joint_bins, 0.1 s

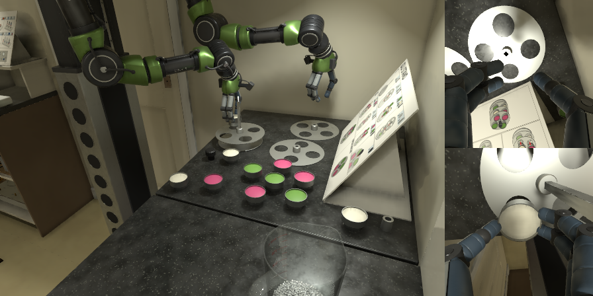R joints -49 3 89 27 -64 133, 350 146 942, 1 -2 -100, 0 -100 2, 44, tips 0 -31 145, 12 31 146, -12 29 147. L joints 2 20 74 -33 -71 -123, 631 296 988, 0 0 -100, 58 81 0, 37, tips 0 27 145, 12 -27 146, -12 -27 146. Torso joints 822. Base. Camera 771 -762 1353, -41 78 -48, 90 43 -7

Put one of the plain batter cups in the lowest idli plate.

129 129 126 130 128 127 58 128 128 128 128 128 128 128 128 128 128 128 128 128 128 128 74 128 128 128 128 128 128 128 128 128 128 128 128 128
